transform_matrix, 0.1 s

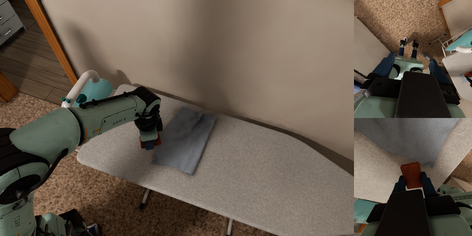R 84 -561 940, 0 1 -100, -97 22 0, 44. L 296 -21 1184, 0 0 -100, 0 -100 0, 94. Camera -203 -475 1596, 43 -28 -86, -45 -89 7
right matrix: -0.225 -0.974 -0.001 0.084 -0.974 0.225 0.008 -0.561 -0.007 0.003 -1.000 0.940; gripper: 0.044
left matrix: 1.000 0.001 -0.002 0.296 0.001 -1.000 -0.003 -0.021 -0.002 0.003 -1.000 1.184; gripper: 0.094

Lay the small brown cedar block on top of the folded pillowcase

right matrix: -0.220 -0.975 -0.002 0.061 -0.975 0.220 -0.001 -0.621 0.001 0.002 -1.000 0.942; gripper: 0.034
left matrix: 1.000 0.001 -0.003 0.297 0.001 -1.000 -0.002 -0.021 -0.003 0.002 -1.000 1.184
